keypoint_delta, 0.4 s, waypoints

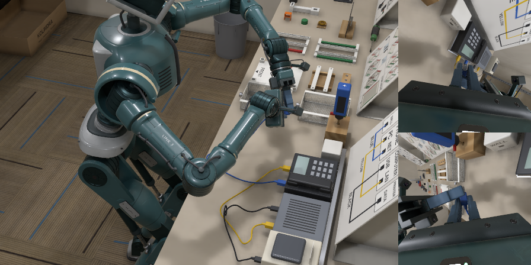R 263 1121 1490, 40 64 65, 2 71 -71, 15. L 287 1117 1498, 20 70 -69, 3 -71 -71, 12. Base. Camera 1293, 0 63 78, 100 0 0

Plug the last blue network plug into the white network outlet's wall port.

R500500500501509489500488510 L500500499501491491500511512 B500500500
